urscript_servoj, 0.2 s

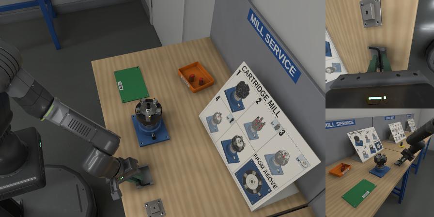R joints 31 36 95 33 26 34, 513 -273 25, 50 -2 -87, -87 3 -50, 15. Torso joints 424. Camera 462 -712 1025, 19 56 -80, 95 -32 0
servoj([0.5407, 0.6351, 1.6501, 0.5821, 0.4554, 0.5874])
rq_move(220)
set_torso([0.424])

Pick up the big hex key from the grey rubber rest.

rq_move(255)
